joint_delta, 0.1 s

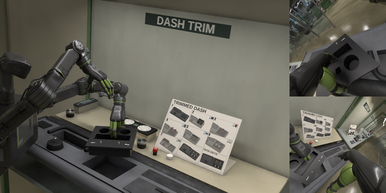R joints 132 1 -76 72 -90 105 -109, 422 70 384, 0 0 -100, 100 0 0, 96, tips 15 -12 123, 21 106 124, 4 106 125, -13 107 122, -28 104 102. L joints 101 58 -88 91 120 -79 -56, 474 250 124, 6 8 -99, -3 100 8, 81, tips 16 1 124, 24 -95 125, 6 -95 125, -10 -43 56, -22 -42 51. Torso joints 366. Base. Camera 782 -1330 887, -10 94 -33, 99 13 8

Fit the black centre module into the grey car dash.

R500500500501500500501500 L485442516446524468419485t502460497i499522500m500519498r500501500l500500500 B500500500
